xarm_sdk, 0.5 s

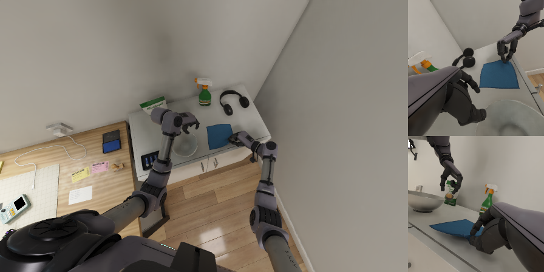R 524 -54 88, -1 64 -77, 59 62 52, 0, tips 15 40 123, 21 53 124, 5 45 63, -12 43 56, -28 41 51. L 490 171 173, -11 -13 -99, -84 55 3, 23, tips 15 -20 124, 23 -72 126, 5 -44 74, -11 -40 66, -27 -38 60. Base. Camera 214 16 870, 35 11 -93, 29 -96 0
right.set_servo_cartesian([523.6, -53.9, 87.7, 146.1, -22.7, 151.1])
right.set_gripper_position(0)
right.move_thumb(15.0, 40.0, 122.7)
right.move_index(21.0, 53.4, 123.7)
right.move_middle(5.0, 44.7, 62.7)
right.move_ring(-11.7, 42.6, 56.3)
right.move_little(-27.8, 40.5, 51.2)
left.set_servo_cartesian([490.1, 170.5, 173.0, 178.5, -9.7, -122.9])
left.set_gripper_position(201)
left.move_thumb(15.3, -20.3, 124.5)
left.move_index(22.8, -72.4, 125.5)
left.move_middle(5.0, -43.8, 73.9)
left.move_ring(-11.3, -40.3, 66.0)
left.move_little(-27.0, -37.5, 60.0)
base.move(0.0, 0.0, 0.0)

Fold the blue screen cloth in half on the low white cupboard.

right.set_servo_cartesian([526.3, -3.3, 88.1, 145.9, -22.7, 156.5])
right.set_gripper_position(5)
right.move_thumb(16.2, 44.8, 120.7)
right.move_index(21.0, 48.6, 121.8)
right.move_middle(5.0, 44.7, 62.6)
right.move_ring(-11.6, 42.6, 56.2)
right.move_little(-27.6, 40.6, 51.1)
left.set_servo_cartesian([490.1, 170.4, 173.0, 178.6, -9.8, -122.9])
left.move_thumb(15.2, -20.0, 124.5)
left.move_index(22.7, -72.1, 125.6)
left.move_middle(5.0, -43.7, 74.7)
left.move_ring(-11.2, -40.3, 65.9)
left.move_little(-26.8, -37.3, 59.5)
base.move(0.0, 0.0, -5.3)
